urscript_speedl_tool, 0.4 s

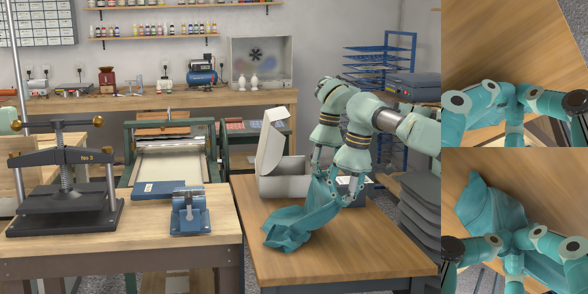R 283 472 1361, -16 98 -6, 34 0 -94, 2, tips 0 -9 144, 8 2 143, -8 4 143. L 300 472 1142, -17 98 3, -2 3 -100, 1, tips 0 9 144, 7 -3 144, -7 -4 143. Base. Camera 622, -1 27 96, 100 3 0

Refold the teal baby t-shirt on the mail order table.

speedl(in_tool([0.096, 0.024, 0.065, -0.02, 0.16, -0.06]), a=5) # right
rq_move(229) # right
set_thumb([0.000, 0.000, 0.000]) # right
set_index([0.000, 0.000, 0.000]) # right
set_middle([0.000, 0.000, 0.000]) # right
speedl(in_tool([0.098, -0.006, 0.067, -0.01, 0.14, 0.06]), a=5) # left
rq_move(221) # left
set_thumb([0.000, 0.000, 0.000]) # left
set_index([0.000, 0.000, 0.000]) # left
set_middle([0.000, 0.000, 0.000]) # left
set_base([0.000, 0.000, 0.000])
